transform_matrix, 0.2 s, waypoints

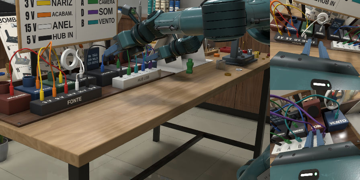R 596 3 96, 91 0 -42, 0 -100 1, 12. L 496 374 182, 86 -5 -50, -6 -100 -1, 26. Base. Camera -236 1257 385, 56 -78 -27, -81 -59 3
right matrix: 0.421 -0.002 0.907 0.596 0.005 -1.000 -0.004 0.003 0.907 0.006 -0.421 0.096; gripper: 0.012
left matrix: 0.499 -0.061 0.864 0.496 -0.036 -0.998 -0.050 0.374 0.866 -0.006 -0.500 0.182; gripper: 0.026
base: 0.000 0.000 0.000

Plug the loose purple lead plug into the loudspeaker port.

right matrix: 0.421 0.000 0.907 0.617 0.005 -1.000 -0.002 0.002 0.907 0.005 -0.421 0.097; gripper: 0.000
